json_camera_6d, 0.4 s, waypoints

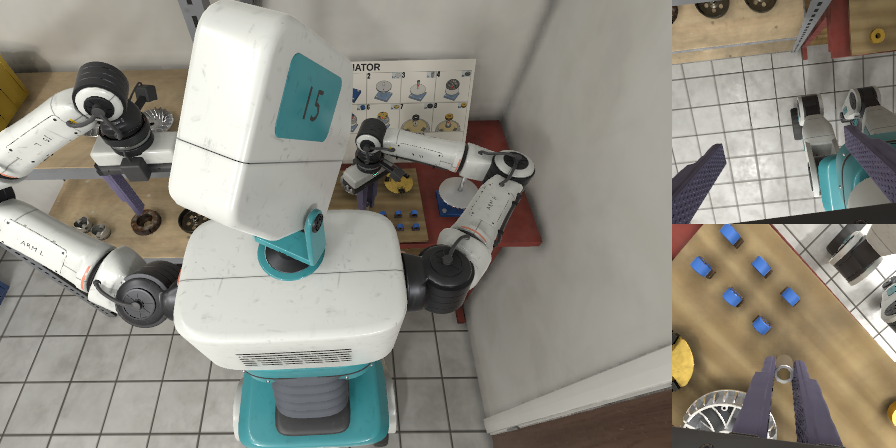R 85 -54 1060, 2 55 83, -79 52 -33, 19. L -312 -37 729, 2 55 83, 100 -5 0, 128. Base. Camera 912, -2 -55 -83
{"right": {"position": [0.085, -0.054, 1.060], "rotation": [0.617, 0.648, -0.447, -0.787, 0.524, -0.327], "gripper": 0.019}, "left": {"position": [-0.312, -0.037, 0.729], "rotation": [-0.042, -0.833, 0.551, 0.999, -0.048, 0.004], "gripper": 0.128}, "base": [0.000, 0.000, 0.000]}

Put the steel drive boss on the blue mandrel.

{"right": {"position": [0.214, -0.116, 0.998], "rotation": [0.617, 0.648, -0.447, -0.787, 0.524, -0.327], "gripper": 0.000}, "left": {"position": [-0.312, -0.037, 0.729], "rotation": [-0.042, -0.833, 0.551, 0.999, -0.048, 0.004], "gripper": 0.128}, "base": [0.000, 0.000, 0.000]}
